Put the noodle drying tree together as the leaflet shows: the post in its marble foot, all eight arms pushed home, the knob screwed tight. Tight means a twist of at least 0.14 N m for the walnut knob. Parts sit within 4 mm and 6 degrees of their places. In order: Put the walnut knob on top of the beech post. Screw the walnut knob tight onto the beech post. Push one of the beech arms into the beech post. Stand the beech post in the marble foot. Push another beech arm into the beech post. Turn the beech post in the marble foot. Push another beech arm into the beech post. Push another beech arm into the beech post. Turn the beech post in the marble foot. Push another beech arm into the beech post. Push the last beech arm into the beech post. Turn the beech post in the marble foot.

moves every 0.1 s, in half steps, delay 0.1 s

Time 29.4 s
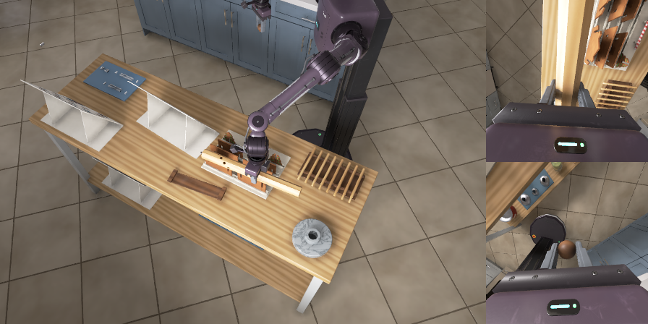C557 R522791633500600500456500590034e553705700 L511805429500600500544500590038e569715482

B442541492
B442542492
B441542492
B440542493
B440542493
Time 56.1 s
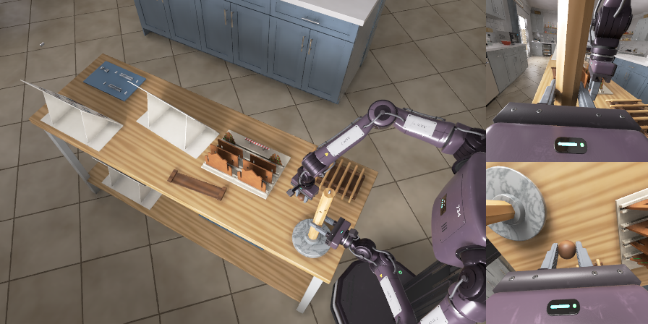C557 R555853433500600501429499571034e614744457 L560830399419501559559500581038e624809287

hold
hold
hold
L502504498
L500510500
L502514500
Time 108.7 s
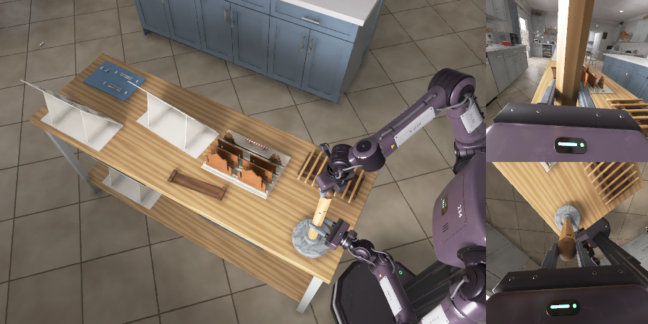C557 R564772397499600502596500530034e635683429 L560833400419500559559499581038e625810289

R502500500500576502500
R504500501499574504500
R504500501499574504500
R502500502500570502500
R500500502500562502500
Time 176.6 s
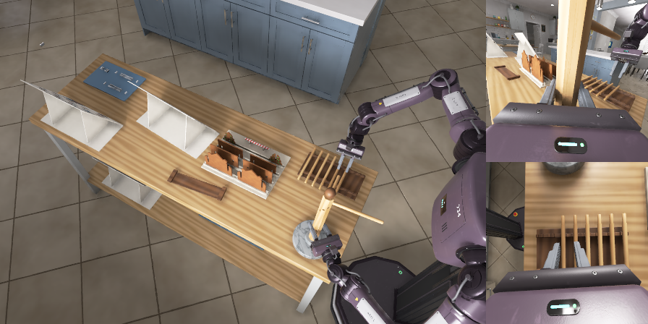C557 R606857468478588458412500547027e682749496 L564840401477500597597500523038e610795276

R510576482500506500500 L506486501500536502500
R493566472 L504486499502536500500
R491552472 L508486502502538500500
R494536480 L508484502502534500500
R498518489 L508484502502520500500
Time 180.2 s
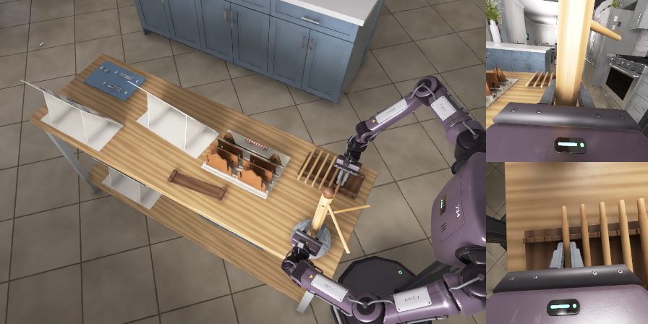C557 R604875463477588458413500549011e671756494 L567840401554500584584500446038e587783303

hold
hold
hold
R500482498 L503500496500500500520
R500464498
R499448494
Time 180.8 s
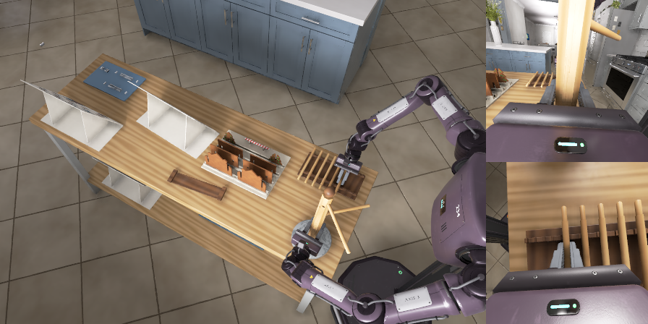C557 R604871463476588458413500549011e673754495 L567840400554500584584500446038e587783303

R498440491500498500500
R492438490500494500500
R486442487500490500500
R480444486500488500500
R474442487500488500500
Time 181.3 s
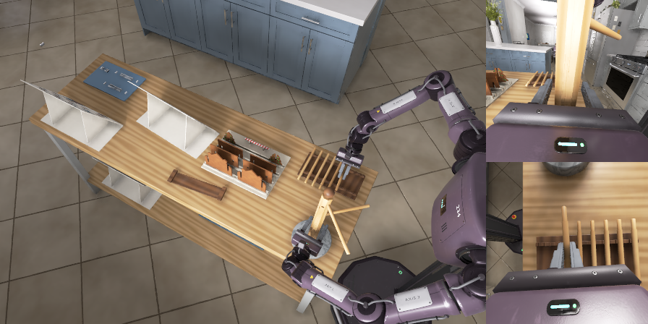C557 R601855460479588457410499544011e678750496 L567840400554500584584500446058e587783303

R474442485500486498500e476482497 L502500498500494500500
R477440483500486500500 L502500500500484500500
R477440483500488500500 L500498500500476500500
R477442481500488500500 L498498500500470500500
R476444479502486500500 L496498499500466500500
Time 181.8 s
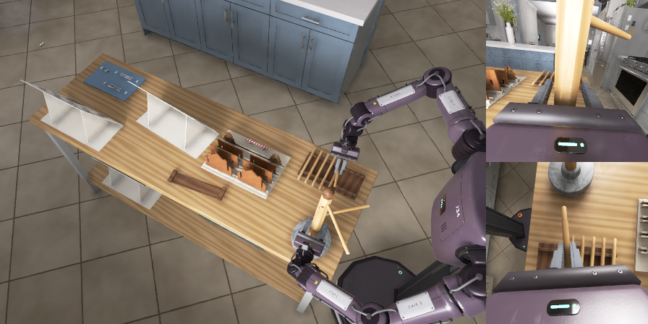C557 R594839457484588455405500532011e673745496 L567840401539500592592500461058e591786293

R472446478500486500500 L494498499502466500500
R467450479500486500500 L494498499502466500500e533518460
R465456479500484500500 L494498499500466500500
R462460476500482500500e440478486 L494496499500466500500
R458462473500482500500 L495498497500466500500
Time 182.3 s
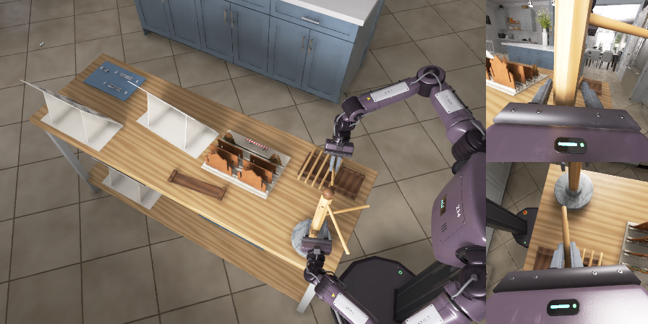C557 R584826451491588453402499517011e662741494 L565840402508500600600500492058e601791281

R460462474502482500500 L495500497500466500500
R462462474502482500500 L496500497502466500500
R461464472500482500500 L496498497502466500500
R459466469500482500500 L495500495500466500500
R457466469502482500500 L495498495500466500500
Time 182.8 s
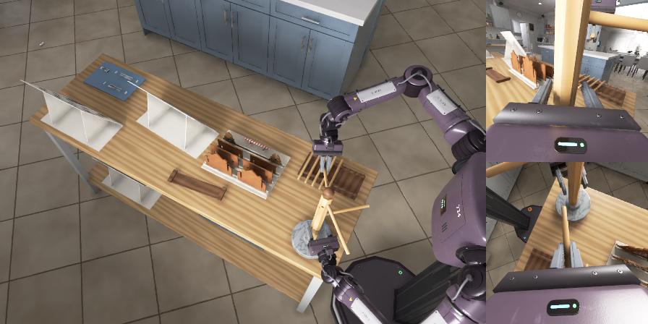C557 R572816444500588453400500500011e645736487 L563840401475500597597500525058e611796276

R457464469502482500500 L497498495500466500500
R459464469500482500500 L496498497500466500500
R461464470500484500500 L496500497502466500500
R467466461500484500500 L497500495502466500500
R475472452500486500500e455472450 L497498495500466500500
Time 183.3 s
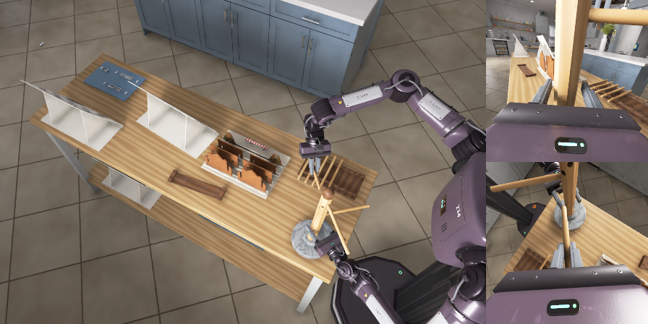C557 R560807435508588454401500483011e630730475 L561840400445500584584499555058e621804279

R490482449502492502500 L497496495500466500500
R504492450e491490486 L497498495500466500500e527532536
R512498460500500500500 L499500496500466500500
R509498473 L499498496500466500500
R505500485 L499498496500472502500
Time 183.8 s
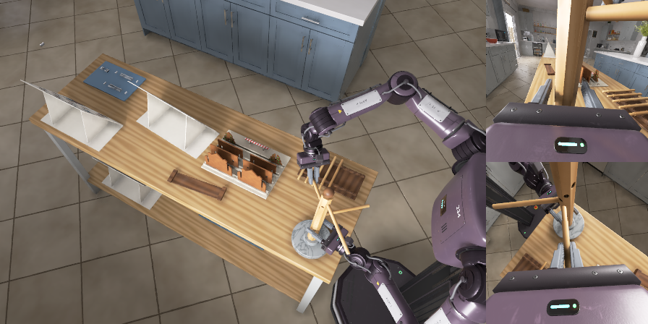C557 R560805424509589455402499479011e627726471 L560840399421500562562499579058e630812288

L498498498500480500500
L501498496500490500500
hold
hold
hold
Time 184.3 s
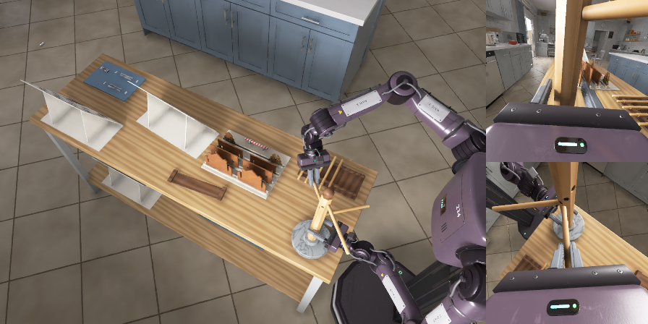C557 R560805423509589454402500479011e627727471 L560840398416500555555500584058e633814292

hold
hold
L502498500
R504500499 L500498500
L500498500
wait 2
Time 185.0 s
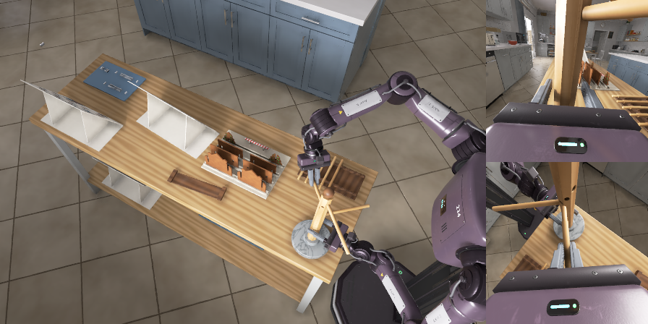C557 R560805423509589454402499479011e627727471 L560840399416500555555500584058e633814293

R498500491 L498498498500500500490
R495500485 L495498497500500500460
R496500487 L495498495500500500460
L499498496500500500460
L502498498
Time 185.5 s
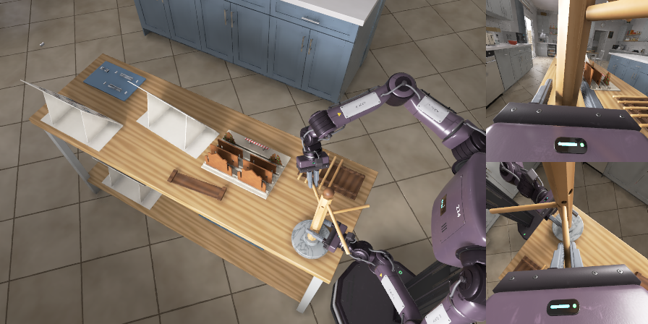C557 R559805421509589454402500479011e626727470 L559840398416500555555500584042e632814292

R504498499 L504498501500500500460
L502498498500500500490
L502498498502500500490
L502498498502500500490
hold
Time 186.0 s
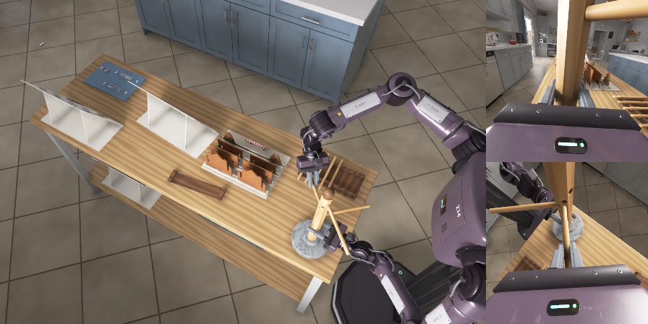C557 R559805421509589454402500479011e626727470 L559840398416500555555500584038e632814292

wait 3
R503500495
R504500491
R505498487
R507496485
R507498485
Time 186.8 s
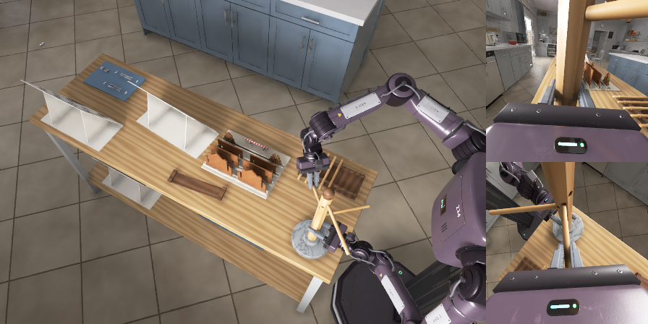C557 R559805419509589454402499479011e626727470 L559840399416500555555500584038e632814292

R507500487
R506500489
L502500502498500500500
hold
hold
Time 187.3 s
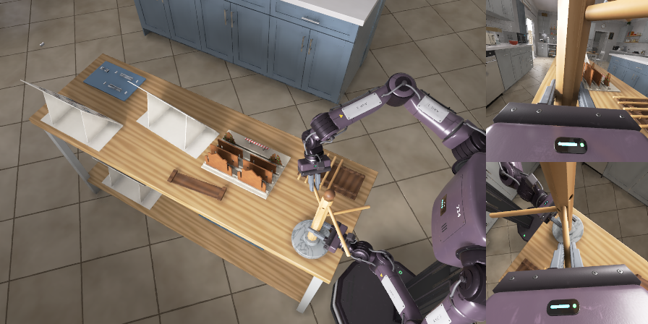C557 R560805418509589454402499480011e626728470 L559840398416500554554499584038e633814292

R504500501
R501500506
R499500506
R497500504
hold
R502498500
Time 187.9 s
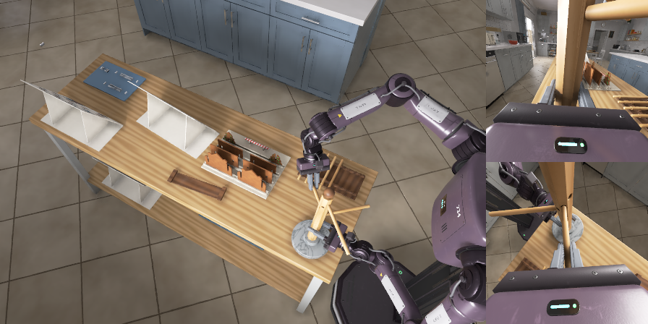C557 R559806419509589454402500479011e625728470 L559840399416500554554500584038e632814293

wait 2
R503500496
R504500493
R506500489
R506498489
R504498493
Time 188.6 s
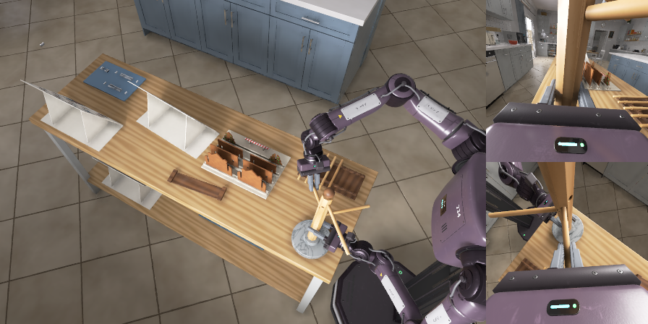C557 R559806417509589455402500479011e625728470 L559840398416500554554500584038e632814292

hold
R502498498498500500500
hold
R503498496
R504498489
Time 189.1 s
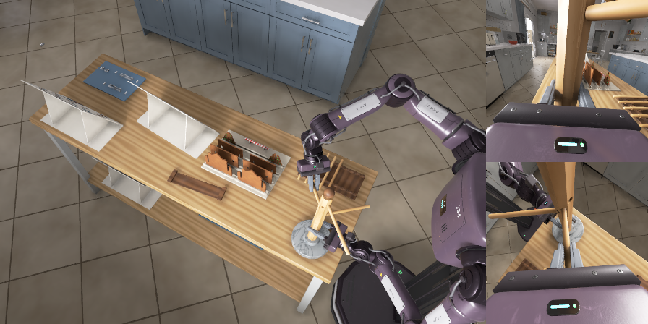C557 R559806417509588454402500479011e625728470 L559840398416500554554500584038e632814292

R508498479
R509498475
R507498475
R506498481
R505498485
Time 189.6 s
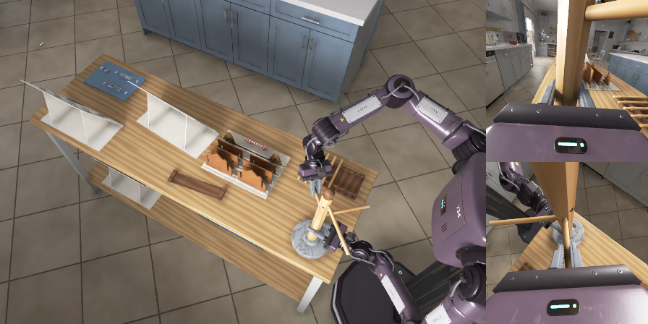C557 R560806412509588454402500479011e625729469 L559840398416500554554500584038e632814292

R504498491
R504498493
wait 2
R502500498
R502500502500500500516
hold
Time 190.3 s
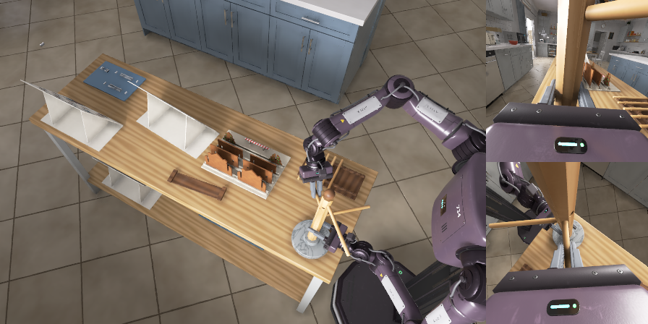C557 R561806411509588454402500479011e625729469 L559840398416500554554499584038e633814292

hold
hold
hold
hold
R501474504
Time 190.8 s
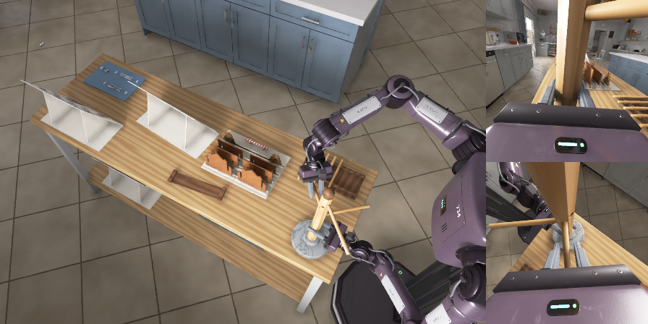C557 R561806411509588454402500479027e625729469 L559840399416500554554500584038e632814293

R501452515
R506448540500506500500
R515460568500510500500
R517478589500514500500e540486534
R517494601500516500500
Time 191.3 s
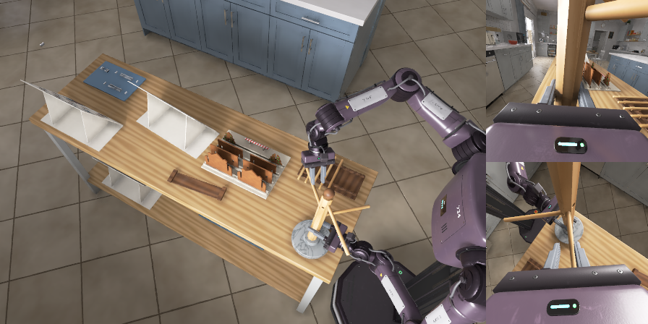C557 R562796425506588454401499486027e632724475 L559840398416500554554500584038e632814293

R516502603500518500500e541488529
R514504603500518500500
R515500601500516500500
R515504597500518500500
R522526584502518500500 L502498498502504500500
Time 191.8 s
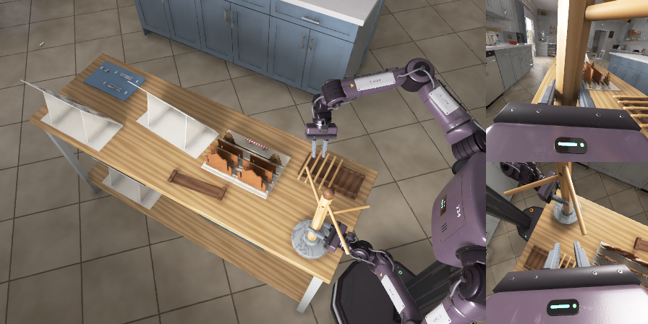C557 R566796454498588453400499504027e644723483 L559840399416500554554500584038e632814292

R531550567502518500500e536522525 L504498499502510500500
R541568541500518498500 L506496501502516500500
R545578519500518500500 L506494501502522500500
R545584509502518500500 L507494504502532500500
R547584507502518500500 L505492503502536500500e455462458
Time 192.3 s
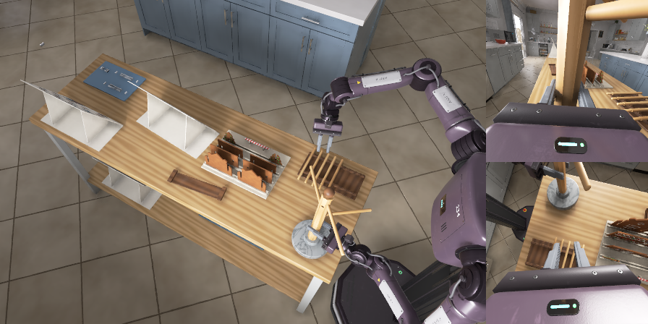C557 R577816466490588454402500521027e657733491 L560840399426500567567500574038e628810285

R553586511500518500500 L505492503502538500500
R556588515500518500500 L504492503500536500500
R553586519500518502500 L505490503500536500500
R551582518500518502500 L507490504502536500500
R551584518500518500500 L508490502502536500500
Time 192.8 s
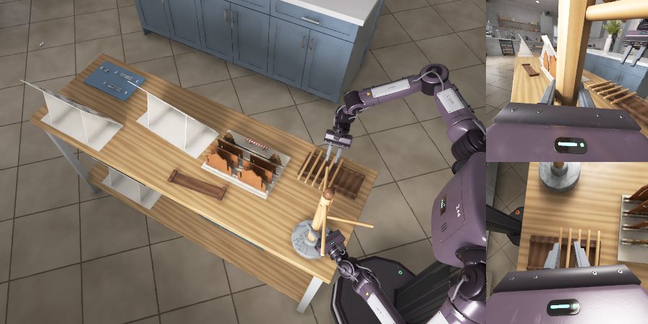C557 R591841471482588456407500537027e671743495 L561840400453501588588499547038e618801277

R550586516502518500500 L508488502502536500500
R538588512502516500500 L504488501502534500500
R526588503500512500500 L504488503502534500500
R509582485500508502500 L504486503502534500500
R496574471 L506486501502534500500
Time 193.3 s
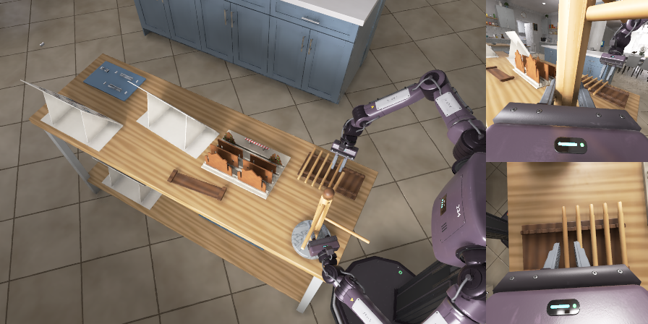C557 R599866472477588459413500549027e671751495 L563840401485500599599499515038e608795277

R490554469e451524488 L508486500502536500500
R490536478502500500500 L510486500502536500500
R496516487 L510486500502534500500
L512488500500536500500
R502496498 L511490498500536500500
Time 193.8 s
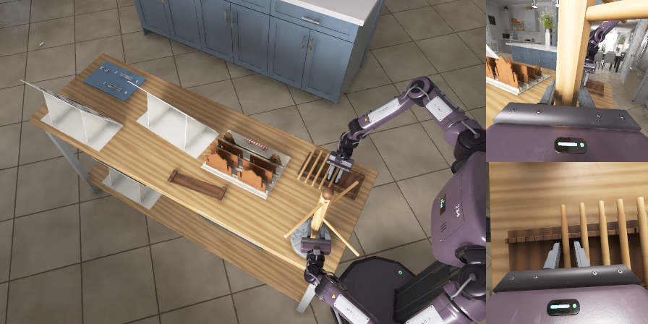C557 R596875468477588459413500549027e665755493 L564839401518500598598499482038e598789284

L511488498502536500500
L511490496502534500500
L509490496500534500500
L509490498500528500500
L506490499500520500500
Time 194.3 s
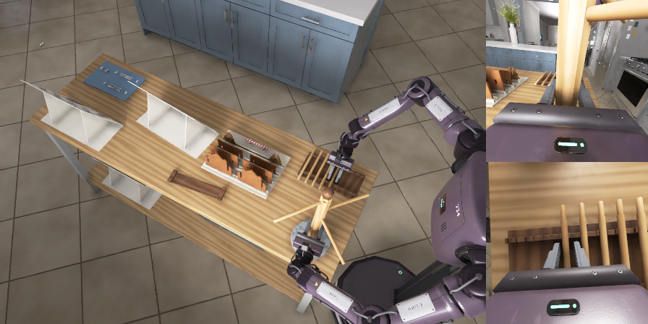C557 R596875468477588459413499549027e664755493 L566839400547500588588500453038e589783297

L506494499502506500500
L505496497500494500500
L505504495500492500500
L505514495
L503512496
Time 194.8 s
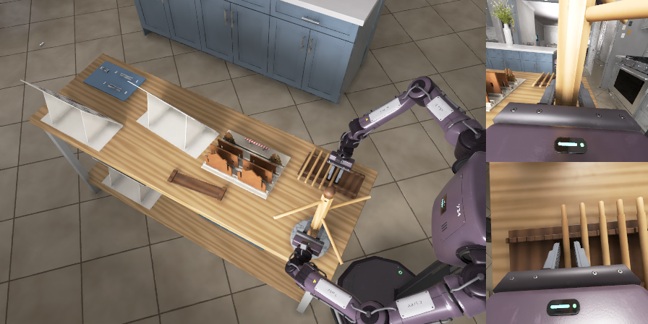C557 R597875468476588460413499549027e664755493 L566839401547500588588501453038e589784298

hold
hold
hold
hold
hold
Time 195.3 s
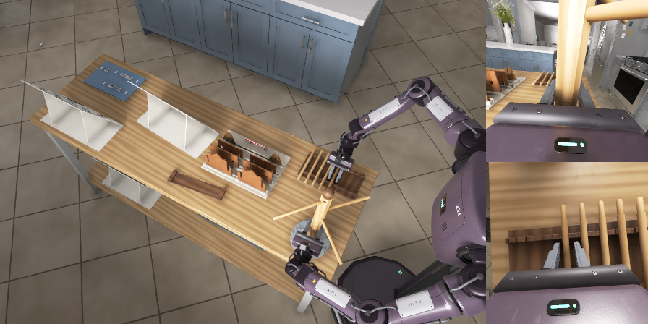C557 R596875468476588459413499549027e664755493 L566840401547500588588500453038e589784299

hold
R500496498
hold
hold
hold
R503498496500500500493
R503500495500500500473
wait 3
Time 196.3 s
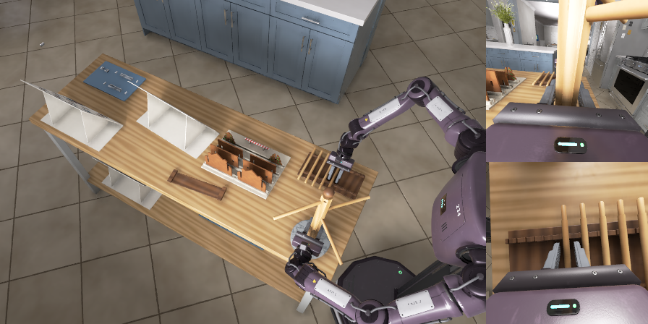C557 R596875467477588459413500549013e664755493 L566840401547500588588500453038e589784299

hold
hold
hold
hold
R503472496
R501444494
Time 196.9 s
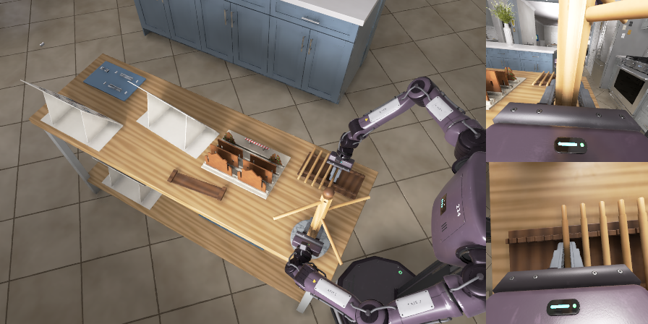C557 R596873467476588459413499549011e666754494 L566840401547500588588500453038e589784299

R494420489500494500500
R485406481500488500500
R477402473500484500500
R473402470500480498500
R474400468500480498500e478466498
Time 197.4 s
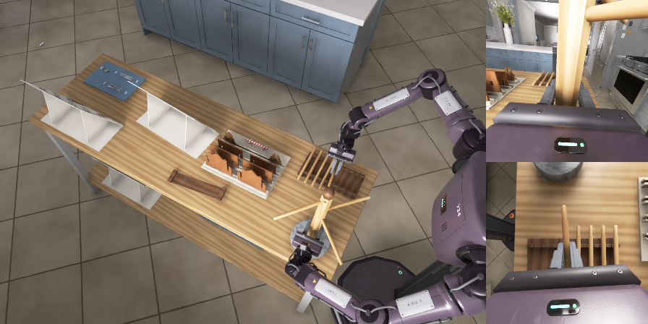C557 R592848463481588457408499539011e670746495 L566840401547500588588501453038e589784299

R476398467498480500500
R470400467500478500500
R462406468500478498500
R453418462500474498500
R445428457500470500500
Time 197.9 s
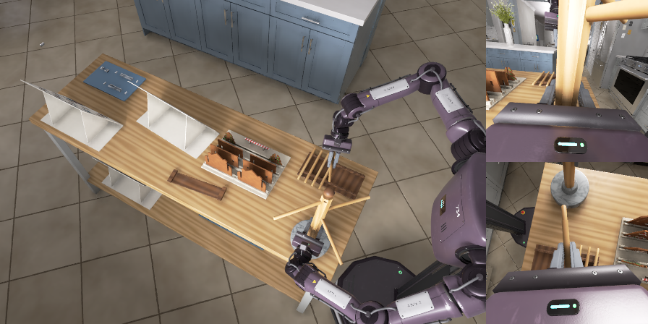C557 R582823454491588454402500519011e660737493 L566840401547500588588500453038e589785298

R440432453500470500500
R440432453500470500500e404454448
R441434449500468500500
R443438446500468500500
R446442442500470500500
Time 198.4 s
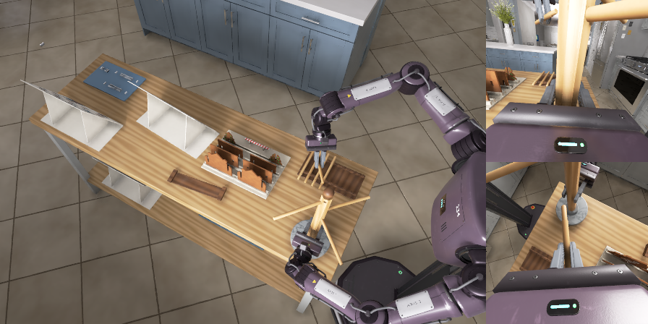C557 R564805441506588453401500488011e636725479 L566840401547500588588500453038e589784298

R449444441500470502500
R468458436500476500500
R487474430500486500500
R506488440500494502500
R514496458
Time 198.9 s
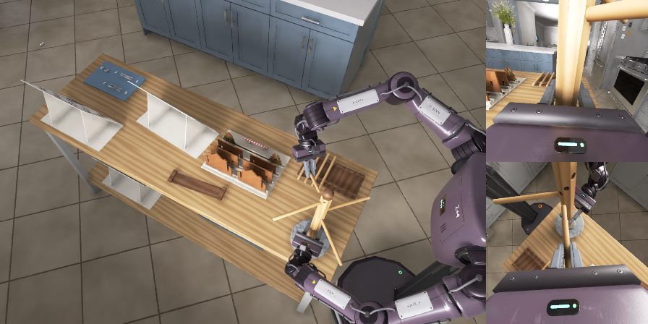C557 R556795424514588455405500470011e624719464 L566840400547499588588500453038e589784298

R513498478500500500500
hold
hold
hold
hold
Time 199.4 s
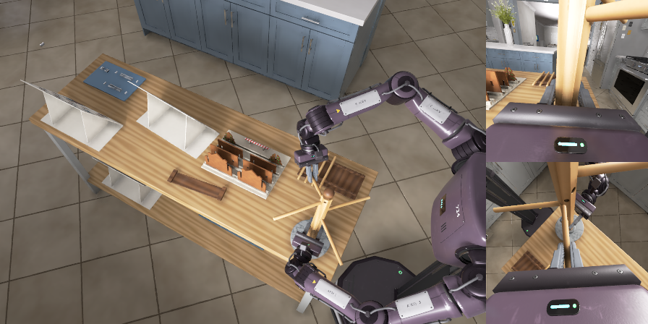C557 R557795421514588455405500470011e624720464 L566840401547500588588501453038e589784298

hold
R506500499
R506502499
hold
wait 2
R500500492
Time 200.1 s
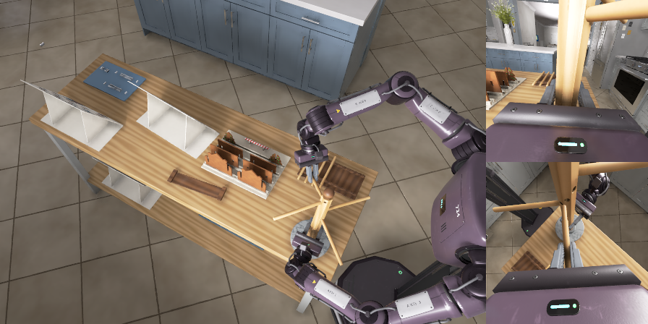C557 R557795422514588455405500470011e624720464 L566840401547500588588501453038e589784298

R497502485
R498502487
hold
hold
hold
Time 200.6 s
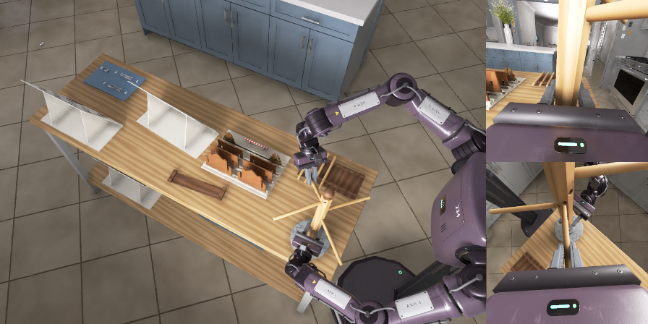C557 R556796420514588455405500470011e623720463 L566840401547500588588501453038e589784298

R503498495
R502498490
hold
hold
hold
R505498495
